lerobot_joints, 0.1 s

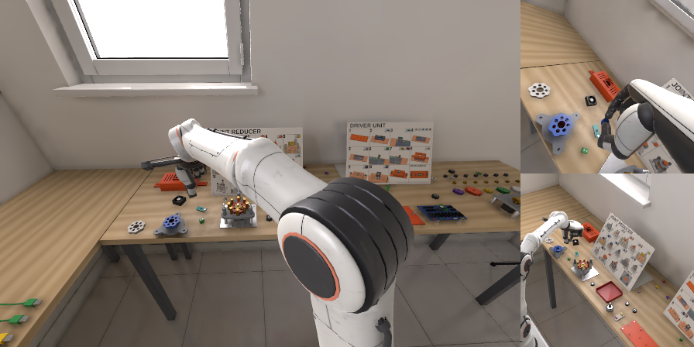R joints -35 12 88 -22 49 3, 604 384 129, 1 1 -100, 91 42 1, 2, tips 24 49 155, 26 82 157, 9 64 89, -14 61 80, -31 59 72. Torso joints 280. Base. Camera 30 154 586, 83 -4 -56, -5 -100 0
{"j1.pos": -35.3, "j2.pos": 12.4, "j3.pos": 88.5, "j4.pos": -21.9, "j5.pos": 48.9, "j6.pos": 2.7, "grip.pos": 2, "thumb_x.pos": 24.3, "thumb_y.pos": 49.2, "thumb_z.pos": 155.1, "index_x.pos": 26.1, "index_y.pos": 81.8, "index_z.pos": 157.4, "middle_x.pos": 9.4, "middle_y.pos": 64.0, "middle_z.pos": 89.5, "ring_x.pos": -13.9, "ring_y.pos": 61.0, "ring_z.pos": 79.9, "little_x.pos": -31.3, "little_y.pos": 59.3, "little_z.pos": 72.5, "t1.pos": 280.0, "forward.pos": 0.0, "left.pos": 0.0, "turn_left.pos": 0.0}

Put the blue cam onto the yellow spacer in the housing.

{"j1.pos": -31.1, "j2.pos": 7.5, "j3.pos": 94.4, "j4.pos": -19.0, "j5.pos": 47.8, "j6.pos": -1.8, "grip.pos": 0, "thumb_x.pos": 26.1, "thumb_y.pos": 60.0, "thumb_z.pos": 150.1, "index_x.pos": 27.4, "index_y.pos": 72.2, "index_z.pos": 152.6, "middle_x.pos": 9.4, "middle_y.pos": 63.6, "middle_z.pos": 89.7, "ring_x.pos": -14.1, "ring_y.pos": 60.6, "ring_z.pos": 79.9, "little_x.pos": -30.9, "little_y.pos": 59.3, "little_z.pos": 72.4, "t1.pos": 280.0, "forward.pos": 0.1, "left.pos": 0.0, "turn_left.pos": 0.0}
